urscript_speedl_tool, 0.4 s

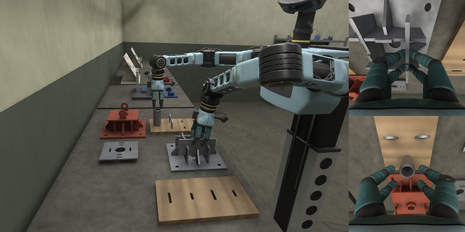R -78 360 1136, 0 100 0, 12 0 -99, 46, tips 19 -31 131, 19 31 131, -19 31 131, -19 -31 131. L 106 402 799, -20 98 -1, 12 2 -99, 0, tips 19 9 130, 19 -7 131, -19 -7 131, -19 9 130. Base. Camera 498, 1 35 94, 100 -3 0

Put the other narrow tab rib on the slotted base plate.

speedl(in_tool([0.000, 0.000, 0.000, 0.00, 0.00, 0.00]), a=5) # right
rq_move(149) # right
set_thumb([0.000, 0.000, 0.000]) # right
set_index([0.000, 0.000, 0.000]) # right
set_middle([0.000, 0.000, 0.000]) # right
set_ring([0.000, 0.000, 0.000]) # right
speedl(in_tool([0.008, 0.001, 0.042, 0.00, 0.00, 0.00]), a=5) # left
rq_move(255) # left
set_thumb([0.000, 0.000, 0.000]) # left
set_index([0.000, 0.000, 0.000]) # left
set_middle([0.000, 0.000, 0.000]) # left
set_ring([0.000, 0.000, 0.000]) # left
set_base([0.000, 0.000, 0.000])
